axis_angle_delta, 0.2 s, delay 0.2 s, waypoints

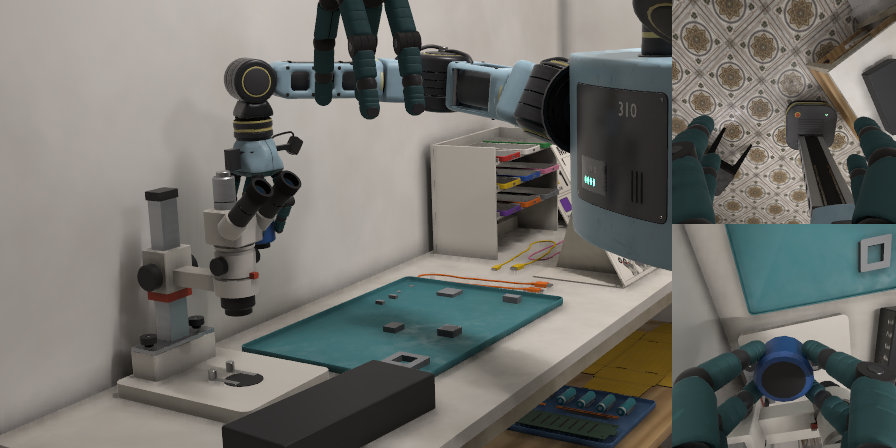R 437 -512 227, 0 -1 -100, -45 89 -1, 29, tips 19 -22 130, 19 22 130, -19 22 130, -19 -23 131. L 495 237 484, 0 0 -100, 0 -100 0, 112, tips 19 66 131, 19 -66 131, -19 -66 131, -19 66 131. Base. Camera 773 1108 567, -27 -94 -20, -96 28 -5

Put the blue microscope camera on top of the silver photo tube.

right position: 1.6 2.2 7.0; rotation: -0.01 -0.01 1.00 23.0; gripper: 1.3; thumb: -0.1 0.8 -0.2; index: 0.0 -1.4 -0.4; middle: 0.0 -1.2 -0.4; ring: 0.0 1.4 -0.5
left position: 0.0 0.0 0.0; rotation: -0.79 -0.62 -0.02 0.2
base: 0.0 0.0 0.0
